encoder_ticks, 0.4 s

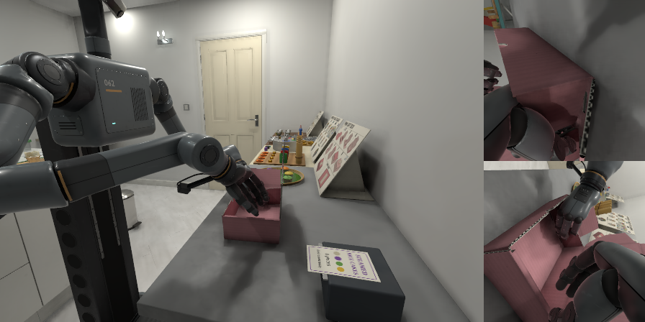R joints 19 51 -37 121 55 -48 -53, 545 -102 100, 57 3 -82, -5 100 0, 24, tips 17 27 123, 25 67 125, 6 68 124, -14 67 121. L joints 1 36 -39 114 15 -36 -60, 543 116 25, 81 14 -57, -4 98 18, 0, tips 17 -38 123, 24 -53 125, 6 -50 122, -14 -43 56. Torso joints 738. Base. Camera 638 -622 362, -23 94 -25, 97 23 -2
2268,2629,1622,3420,2678,1502,1446,24,17,27,123,25,67,125,6,68,124,-14,67,121,2061,2457,1609,3344,2218,1643,1365,0,17,-38,123,24,-53,125,6,-50,122,-14,-43,56,738,0,0,2048

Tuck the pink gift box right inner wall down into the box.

2392,2571,1606,3318,2830,1349,1491,17,17,31,123,25,64,124,6,64,124,-14,63,121,2115,2500,1614,3376,2333,1556,1391,0,18,-37,123,24,-54,125,6,-51,122,-13,-43,56,738,0,0,2048
